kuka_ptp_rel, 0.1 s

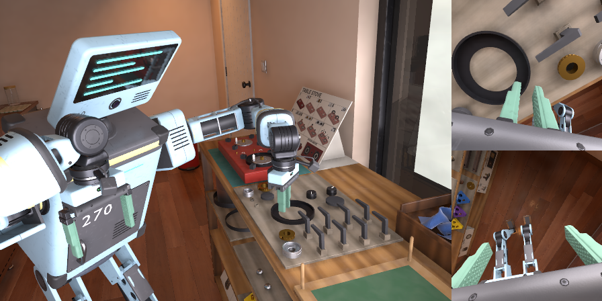R joints 135 45 -74 125 -62 105 -94, 352 -175 1110, 0 0 -100, 0 -100 0, 110. L joints -49 119 78 108 98 -89 50, 477 325 967, -1 -1 -100, 6 -100 1, 19. Torso joints 405. Base. Camera 929 -491 1479, -59 74 -33, 79 60 -8

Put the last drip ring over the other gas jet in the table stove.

R: PTP_REL {A1 0.04, A2 -0.03, A3 0.01, A4 -0.10, A5 0.01, A6 0.05, A7 -0.05}
L: PTP_REL {A1 -0.25, A2 0.29, A3 -0.30, A4 -0.13, A5 -0.39, A6 0.43, A7 0.08}
